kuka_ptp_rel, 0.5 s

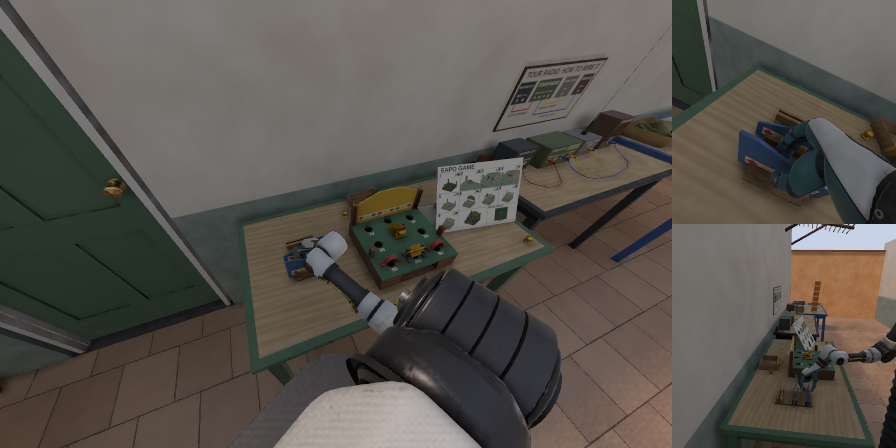R joints 0 18 96 14 -55 33, 468 -328 78, 12 27 -96, 91 -42 0, 27, tips 15 26 125, 24 68 125, 6 67 125, -9 40 66, -22 39 59. Torso joints 440. Base. Head -46 46. Camera 47 -62 784, 48 -50 -72, -72 -70 0

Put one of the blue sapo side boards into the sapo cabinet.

PTP_REL {A1 -0.16, A2 0.13, A3 -0.06, A4 0.45, A5 0.59, A6 0.07}
GRIP(9.3)
SET_thumb({thumb_x -0.4, thumb_y 6.5, thumb_z 0.1})
SET_index({index_x 0.4, index_y -6.1, index_z 0.1})
SET_middle({middle_x 0.0, middle_y -7.0, middle_z 0.1})
